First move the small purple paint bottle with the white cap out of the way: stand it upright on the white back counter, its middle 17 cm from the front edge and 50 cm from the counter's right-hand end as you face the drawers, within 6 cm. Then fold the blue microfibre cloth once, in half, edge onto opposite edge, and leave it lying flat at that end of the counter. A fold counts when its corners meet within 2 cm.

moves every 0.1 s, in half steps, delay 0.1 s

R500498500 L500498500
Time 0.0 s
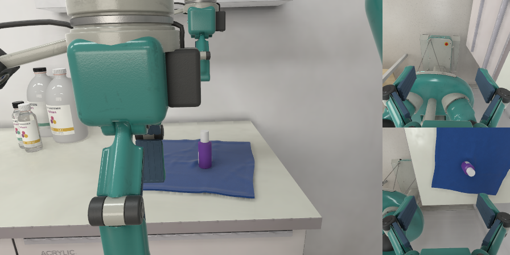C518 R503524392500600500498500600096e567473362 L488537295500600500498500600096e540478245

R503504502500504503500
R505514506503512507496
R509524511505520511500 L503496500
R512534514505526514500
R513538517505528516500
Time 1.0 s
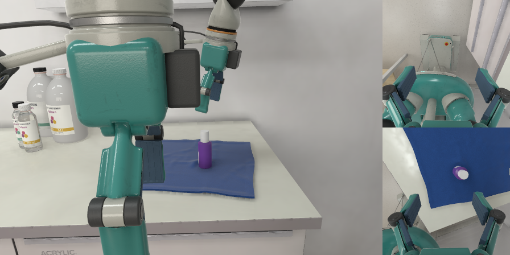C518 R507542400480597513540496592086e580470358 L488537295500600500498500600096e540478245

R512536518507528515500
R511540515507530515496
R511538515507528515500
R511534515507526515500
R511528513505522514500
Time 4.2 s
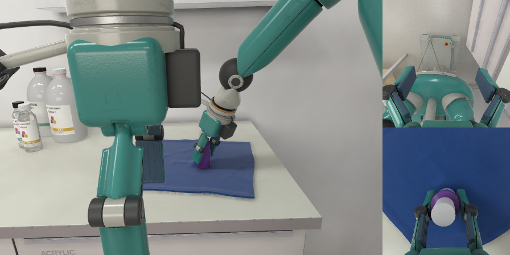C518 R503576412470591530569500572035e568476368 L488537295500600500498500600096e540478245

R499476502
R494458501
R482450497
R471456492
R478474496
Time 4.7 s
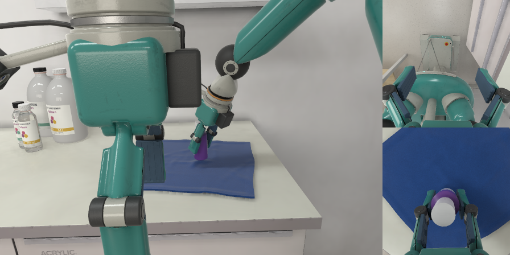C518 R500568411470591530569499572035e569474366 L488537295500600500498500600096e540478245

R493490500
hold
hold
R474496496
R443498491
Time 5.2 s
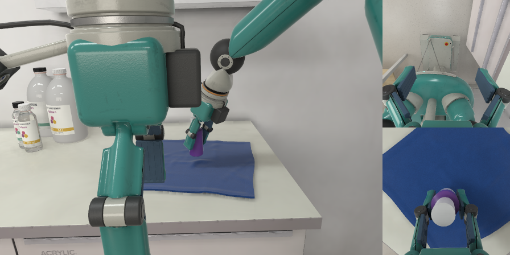C518 R496566411470591530569500572035e568475366 L488537295500600500498500600096e540478245

R418498487
R405496485499500502500
R401496483
R402498481
R402498479
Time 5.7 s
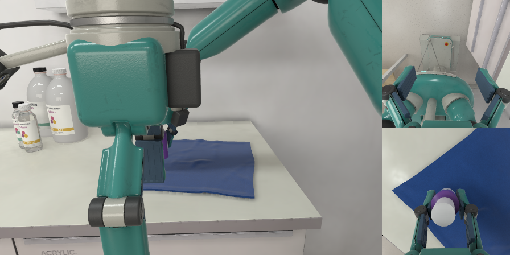C518 R473567407470591529569500572035e554481369 L488537295500600500498500600096e540478245

R403498477
R404498480
R402498481
R401498480
R402498481
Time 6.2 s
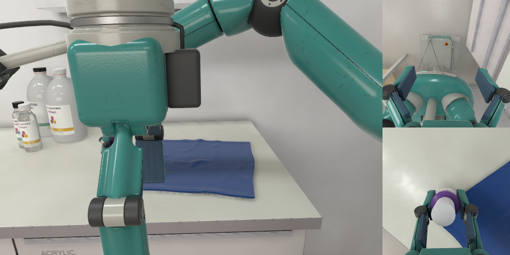C518 R446567401470591529570500572035e532493368 L488537295500600500498500600096e540478245

R416508486
R434518492
R462528497
R488534499
R499528502
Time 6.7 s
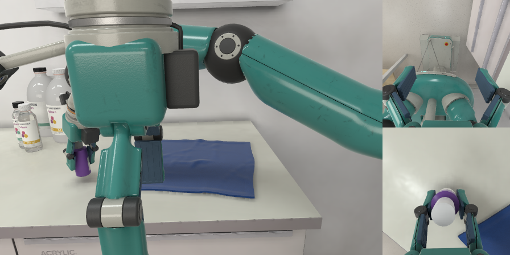C518 R428575398470591529569500572035e514511364 L488537295500600500498500600096e540478245

R503518502
R504508501
hold
hold
R500498500500500500500
hold
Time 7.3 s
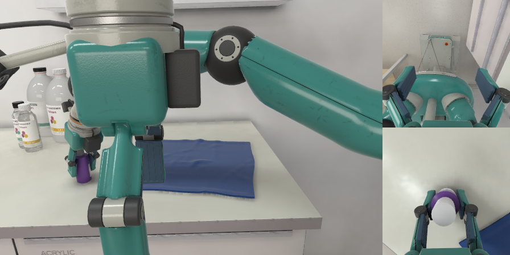C518 R428577399469590529569501572035e515511364 L488537295500600500498500600096e540478245

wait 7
R500498500500500500525
hold
hold
hold
R502494501
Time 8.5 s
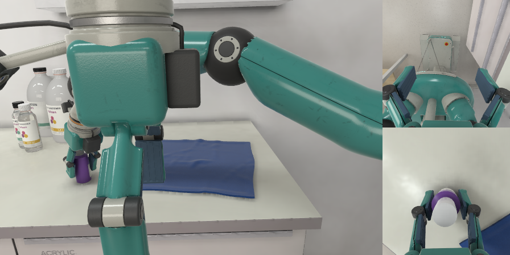C518 R428578399469590529569501572047e514512364 L488537295500600500498500600096e540478245

hold
hold
hold
R506484495498504499500
R515464486495510496500
R522438479491516496500
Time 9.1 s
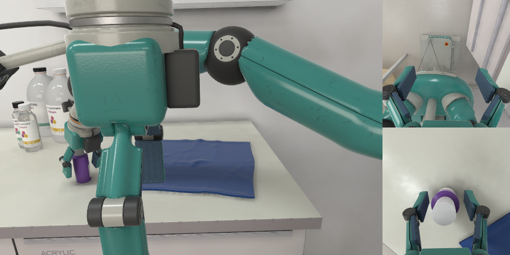C518 R428577398470591529570501571060e515511364 L488537295500600500498500600096e540478245

R528416476488524496500
R533414475487528493503
R535430479486530492503
R536454484485530494493
R539480494486530492500
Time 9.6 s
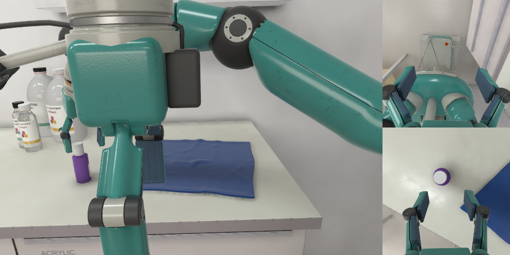C518 R437556392481595524586504551063e518503360 L488537295500600500498500600096e540478245

R541496498486532492486
R541498498485532494500
R541498498486532492487
R537504497486530492500
R531514495486530495500
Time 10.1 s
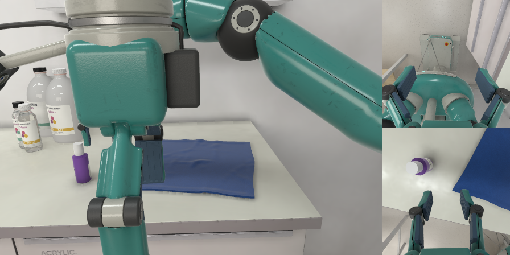C518 R447556391493599515597503522044e521501363 L488537295500600500498500600096e540478245

R527524497486532495500
R520534500486530492500
R510546500486528492500
R503548500489524495503
R501536498492518497500
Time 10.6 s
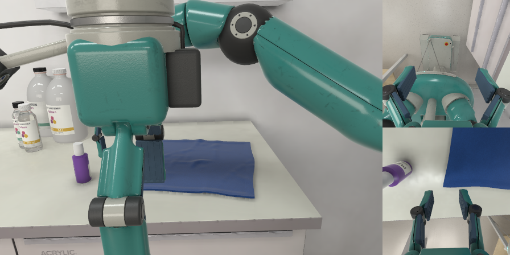C518 R452564390501600503600499496044e520504366 L488537295500600500498500600096e540478245

R503518500496510499500
R503504500497504500495
hold
hold
R500496500500500500506
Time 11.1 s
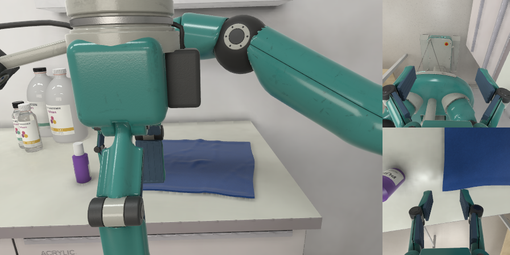C518 R452570390503600499599497487046e519507367 L488537295500600500498500600096e540478245

hold
hold
R503514502
R506532502502502501500
R506538502503504500500
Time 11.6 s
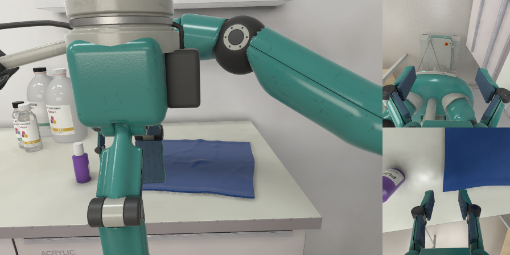C518 R452572390503600499599497487042e519507367 L488537295500600500498500600096e540478245

R503534502
R502530501
R500522500
R501510498
hold
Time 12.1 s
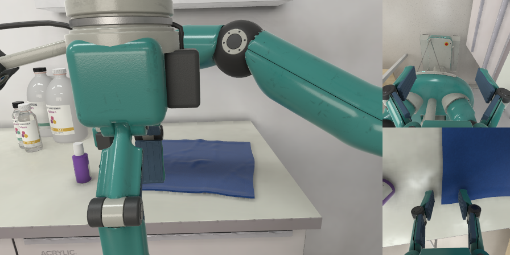C518 R453582391503600500599497485042e518509369 L488537295500600500498500600096e540478245

hold
hold
R500498500500500500492
R504498501
R508496499500500500484
R511496498
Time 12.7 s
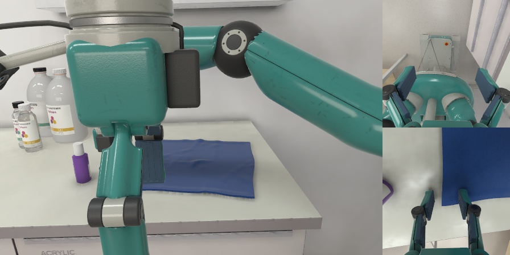C518 R453582390503600500599497485039e519509369 L488537295500600500498500600096e540478245

R508496499499500502489
R510498500
R511500498500500500490
R511502498
R508502499500500500494
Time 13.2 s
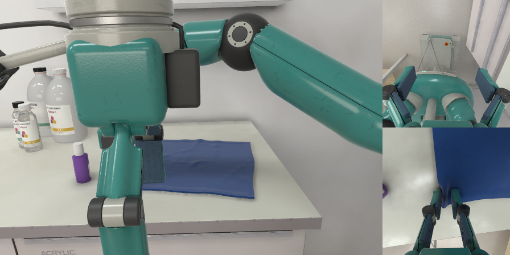C518 R456582390503600500599497485013e521506369 L488537295500600500498500600096e540478245

R508502499500500500495
R507504500
hold
hold
R503504500
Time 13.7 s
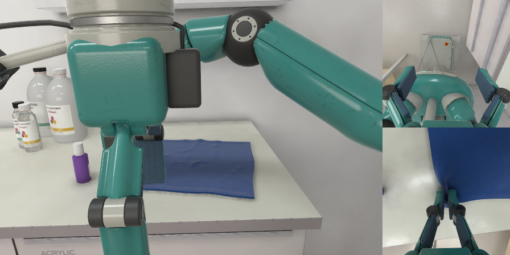C518 R457582390502600500599498485006e522504369 L488537295500600500498500600096e540478245

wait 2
R516476499
R532454496500500500500
R546438491501500506490
R558430488500500507500
R569430490500500507500
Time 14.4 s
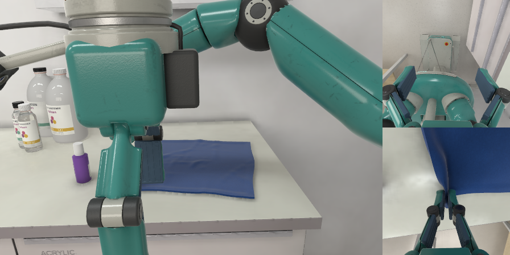C518 R465573388499600500599501485005e534492369 L488537295500600500498500600096e540478245

R575438492500500507500
R579448493501500508500
R583456491500500510500
R587470486500498510500
R588482484502498511500
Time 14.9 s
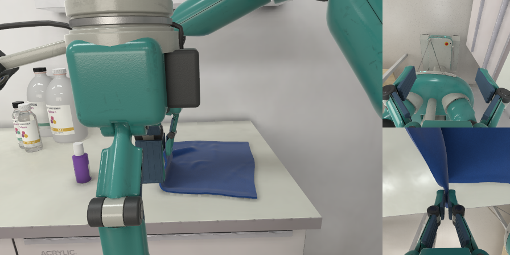C518 R484560386491600501599509485004e555478366 L488537295500600500498500600096e540478245

R581492487502500511500
R569498490500500507500
R540500496500500503500
hold
R500498500
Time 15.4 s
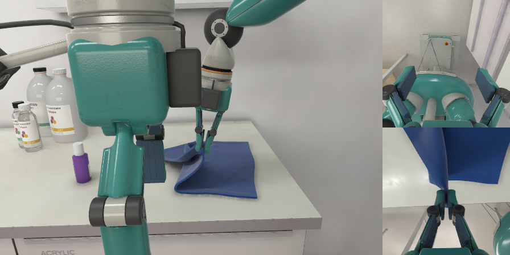C518 R503558383483599503598517486004e575471360 L488537295500600500498500600096e540478245

hold
hold
hold
R515510496500498503500
R532524493501496506500
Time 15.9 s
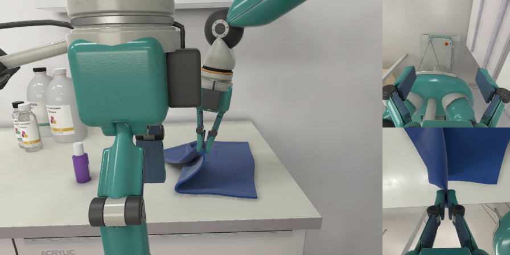C518 R503558383483599503598517486004e575471360 L488537295500600500498500600096e540478245

R545534493500496507500
R551540490501496506500
R550542492500496503500
R544540497
R536536499
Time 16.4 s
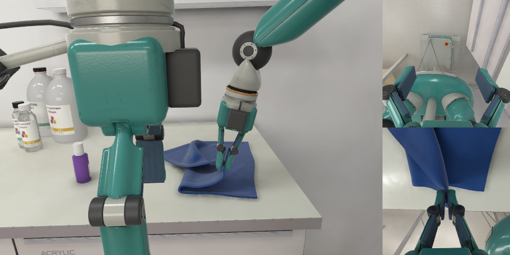C518 R516570381479598502597521490004e581470357 L488537295500600500498500600096e540478245

R527532497
R520526497
R514522498
R508512499
hold
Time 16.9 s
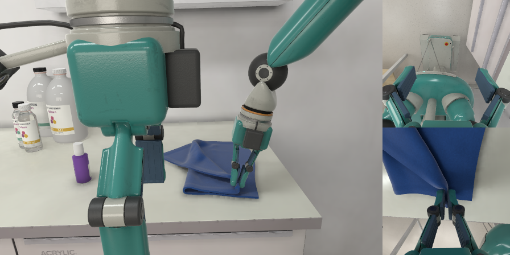C518 R521578380479598502597521490004e580470358 L488537295500600500498500600096e540478245

hold
R500496500500500500532
hold
hold
hold
